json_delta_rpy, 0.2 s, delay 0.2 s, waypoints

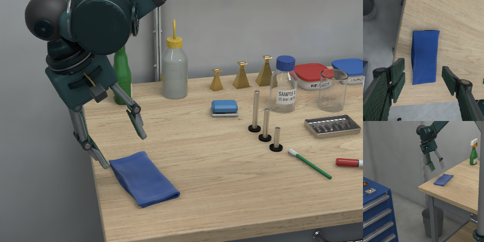R 838 363 114, -20 -32 -93, -47 -80 38, 85. Camera 153 1195 734, 48 -74 -47, -84 -54 0

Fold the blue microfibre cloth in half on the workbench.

{"arm": {"position": {"x": 6.2, "y": 10.3, "z": 41.0}, "rotation": {"roll": 0.1, "pitch": -0.1, "yaw": 0.5}, "grip": 0.76}}
